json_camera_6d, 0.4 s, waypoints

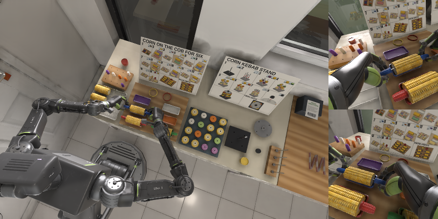R -94 26 1147, -49 5 87, 32 -92 23, 11, tips 15 33 124, 24 60 126, 6 58 125, -10 43 56, -22 42 51. L -254 -21 1163, 47 38 80, -34 91 -24, 20, tips 15 -29 125, 24 -64 126, 7 -65 125, -10 -40 66, -21 -39 59. Base. Camera 1159, 0 -26 -96
{"right": {"position": [-0.094, 0.026, 1.147], "rotation": [-0.808, -0.397, -0.436, 0.325, -0.916, 0.234], "gripper": 0.011, "thumb": [0.015, 0.033, 0.124], "index": [0.024, 0.060, 0.126], "middle": [0.006, 0.058, 0.125], "ring": [-0.010, 0.043, 0.056], "little": [-0.022, 0.042, 0.051]}, "left": {"position": [-0.254, -0.021, 1.163], "rotation": [0.819, 0.155, -0.552, -0.336, 0.910, -0.242], "gripper": 0.020, "thumb": [0.015, -0.029, 0.125], "index": [0.024, -0.064, 0.126], "middle": [0.007, -0.065, 0.125], "ring": [-0.010, -0.040, 0.066], "little": [-0.021, -0.039, 0.059]}, "base": [0.000, 0.000, 0.000]}

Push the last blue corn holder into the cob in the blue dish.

{"right": {"position": [-0.094, 0.026, 1.147], "rotation": [-0.808, -0.397, -0.436, 0.325, -0.916, 0.234], "gripper": 0.000, "thumb": [0.017, 0.044, 0.121], "index": [0.023, 0.053, 0.124], "middle": [0.006, 0.054, 0.123], "ring": [-0.010, 0.043, 0.056], "little": [-0.021, 0.041, 0.052]}, "left": {"position": [-0.254, -0.021, 1.163], "rotation": [0.819, 0.155, -0.552, -0.335, 0.911, -0.242], "gripper": 0.000, "thumb": [0.015, -0.031, 0.124], "index": [0.023, -0.061, 0.125], "middle": [0.007, -0.056, 0.125], "ring": [-0.010, -0.040, 0.066], "little": [-0.021, -0.039, 0.058]}, "base": [0.000, 0.000, 0.000]}
